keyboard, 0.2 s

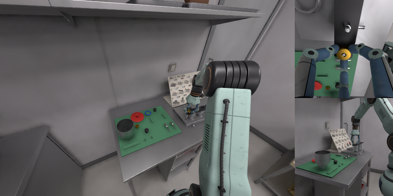R 318 530 544, 0 100 0, -10 0 -100, 24, tips 0 -19 146, 17 10 146, -18 11 146. Base. Camera 665, 0 60 80, 100 0 0

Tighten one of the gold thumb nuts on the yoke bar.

> r1 x1 thumb 0 -9 4 index 11 4 4 middle -11 9 5
